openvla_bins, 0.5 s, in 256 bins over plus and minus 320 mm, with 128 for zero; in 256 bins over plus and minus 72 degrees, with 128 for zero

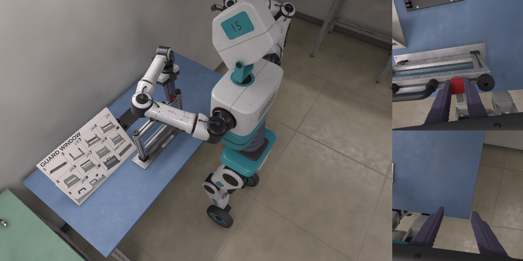R 167 -500 1582, 1 57 82, 58 -67 46, 58. L -133 -177 1455, 5 68 73, 58 -61 53, 25. Base. Camera 2116, -1 -57 -82

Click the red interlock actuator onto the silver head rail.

128 128 128 128 128 128 115 127 128 127 128 128 128 1 128 128 128
